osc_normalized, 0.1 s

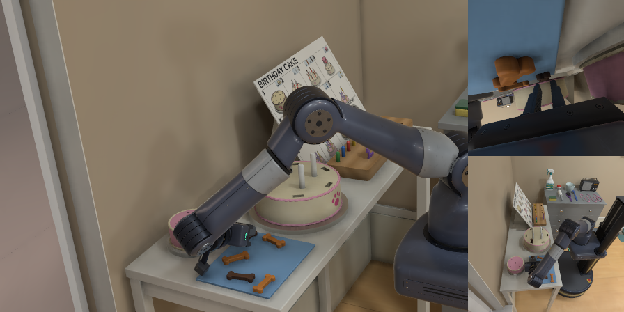R 498 199 874, 3 -89 -45, 100 4 0, 21. Base. Camera -323 1450 1740, 50 -76 -41, -85 -51 -11

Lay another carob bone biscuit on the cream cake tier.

[0.002, -0.002, -0.019, 0.000, 0.000, 0.000, 0.63, 0.000, 0.000, 0.000]
